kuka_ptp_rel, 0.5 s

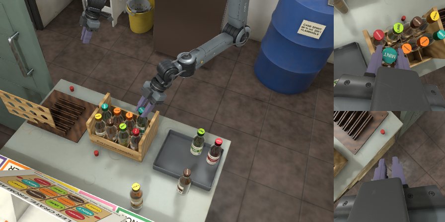R joints -11 27 -13 115 -36 -73 73, 406 -252 1125, 39 -8 -92, -21 -98 0, 15. L joints -13 8 -2 105 -13 -56 15, 472 239 1104, 57 -6 -82, -9 -100 1, 29. Torso joints 788. Base. Camera 968 822 2134, -45 -40 -80, -73 68 6

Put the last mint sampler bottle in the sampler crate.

L: PTP_REL {A1 1.57, A2 0.56, A3 -2.76, A4 -11.06, A5 4.52, A6 9.43, A7 -2.45}
L: GRIP(18.3)
